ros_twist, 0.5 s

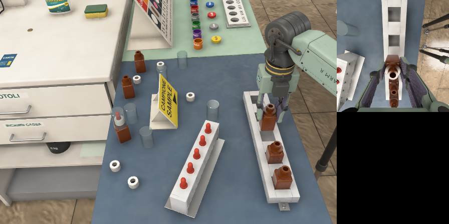R 472 64 105, 0 -1 -100, -100 2 0, 35. Base. Camera 697 639 715, 5 -70 -71, -100 1 -8

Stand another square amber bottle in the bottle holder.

twist: {linear: {x: -0.004, y: 0.019, z: -0.029}, angular: {x: 0.00, y: 0.00, z: 0.00}}
gripper: {position: 0.026}
cmd_vel: {linear: {x: 0.000, y: 0.000}, angular: {z: 0.000}}
